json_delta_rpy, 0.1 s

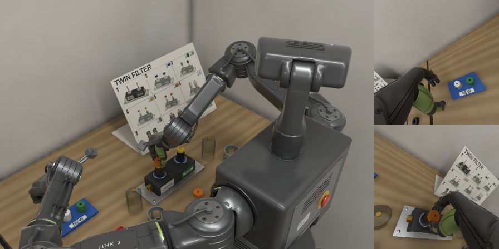R 461 -33 945, 0 -1 -100, 95 -31 0, 25, tips 16 26 124, 23 67 125, 6 66 125, -10 43 56, -22 42 51. L 527 305 971, 0 0 -100, -99 -17 0, 47, tips 15 -16 124, 24 -78 125, 6 -77 125, -10 -40 66, -22 -39 60. Base. Camera -261 610 1862, 53 -57 -62, -73 -69 1

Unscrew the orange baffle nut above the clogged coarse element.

{"right": {"position": {"x": -0.2, "y": 0.5, "z": 0.0}, "rotation": {"roll": 0.1, "pitch": -0.1, "yaw": 12.0}, "grip": 0.11}}
